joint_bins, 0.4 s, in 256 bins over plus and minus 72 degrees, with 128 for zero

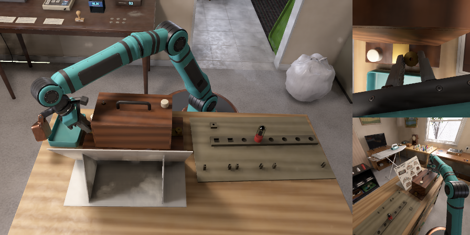R joints 55 24 71 12 109 28, 527 -583 76, -8 45 -89, 99 16 -1, 25. Camera 1329 -368 954, -68 11 -72, 11 99 5

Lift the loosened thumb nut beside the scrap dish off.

128 129 131 134 121 143 40
